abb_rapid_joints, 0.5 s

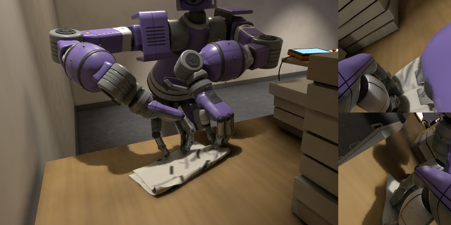R joints -48 108 71 99 130 -48 -94, 526 -261 16, 35 8 -94, -8 100 5, 31, tips 15 24 124, 21 70 125, 4 70 125, -13 70 121. L joints 117 -10 -90 78 42 -100 104, 543 -153 15, 3 1 -100, -94 -33 -3, 0, tips 15 -47 121, 21 -55 125, 4 -48 122, -13 -49 122. Torso joints 244. Camera 1079 -459 331, -89 30 -34, 34 94 -6
T_ROB_R: MoveAbsJ [-48.1,108.0,70.9,99.4,129.7,-47.9,-94.4], vmax, fine, tool0;
T_ROB_R: g_MoveTo 31.3;
T_ROB_R: Set_thumb [15.0,23.5,124.3];
T_ROB_R: Set_index [20.9,69.9,125.3];
T_ROB_R: Set_middle [3.6,69.8,125.3];
T_ROB_R: Set_ring [-12.8,70.0,121.2];
T_ROB_L: MoveAbsJ [116.6,-9.7,-90.3,78.3,41.8,-100.1,104.4], vmax, fine, tool0;
T_ROB_L: g_MoveTo 0.0;
T_ROB_L: Set_thumb [14.6,-46.5,121.0];
T_ROB_L: Set_index [21.4,-55.4,125.3];
T_ROB_L: Set_middle [4.2,-48.1,122.4];
T_ROB_L: Set_ring [-12.5,-48.9,122.0];
Set_torso [243.7];

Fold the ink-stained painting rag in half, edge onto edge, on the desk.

T_ROB_R: MoveAbsJ [-48.7,108.2,70.8,98.9,130.3,-47.9,-95.0], vmax, fine, tool0;
T_ROB_R: g_MoveTo 31.2;
T_ROB_R: Set_thumb [18.0,23.6,124.8];
T_ROB_R: Set_index [21.4,70.5,125.4];
T_ROB_R: Set_middle [3.6,69.7,125.3];
T_ROB_L: MoveAbsJ [122.4,-11.5,-88.3,72.3,46.7,-99.0,99.7], vmax, fine, tool0;
T_ROB_L: Set_thumb [20.5,-76.3,102.9];
T_ROB_L: Set_index [19.4,-30.3,113.3];
T_ROB_L: Set_middle [5.1,-42.2,119.4];
T_ROB_L: Set_ring [-12.5,-47.9,122.0];
Set_torso [244.6];
